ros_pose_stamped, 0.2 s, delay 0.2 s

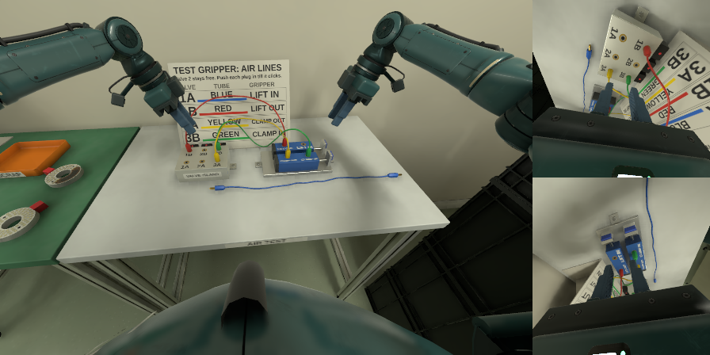R 605 -238 160, 3 36 -93, -100 7 -1, 29. L 592 161 160, 8 -37 -93, 98 18 1, 29. Base. Head -4 45. Camera 110 -6 435, 70 -5 -71, -8 -100 0
right_pose: {position: {x: 0.6046, y: -0.2376, z: 0.1596}, orientation: {x: -0.672, y: 0.718, z: 0.122, w: 0.135}}
right_gripper: {position: 0.0295}
left_pose: {position: {x: 0.5922, y: 0.1611, z: 0.1604}, orientation: {x: 0.628, y: 0.755, z: -0.118, w: 0.151}}
left_gripper: {position: 0.0295}
base: {forward: 0.0000, left: 0.0000, turn_left: 0.000}
head: {pan: -0.075, tilt: 0.789}

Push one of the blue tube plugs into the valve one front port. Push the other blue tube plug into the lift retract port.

right_pose: {position: {x: 0.5809, y: -0.2940, z: 0.1470}, orientation: {x: -0.692, y: 0.721, z: 0.019, w: 0.031}}
left_pose: {position: {x: 0.5683, y: 0.1390, z: 0.1467}, orientation: {x: 0.668, y: 0.742, z: -0.020, w: 0.042}}
